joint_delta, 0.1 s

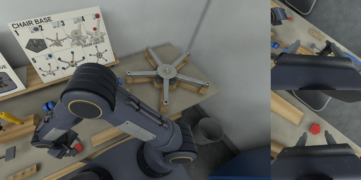R joints -62 61 -1 93 -12 45 31, 268 197 853, -1 0 -100, -64 77 0, 62. L joints -21 -26 -36 110 -35 87 17, 227 424 1083, 0 0 -100, -48 88 0, 110. Torso joints 505. Base. Camera 36 -28 1508, 51 -25 -82, -43 -90 0

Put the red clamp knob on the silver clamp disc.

R503510498504498484500500 B500500500
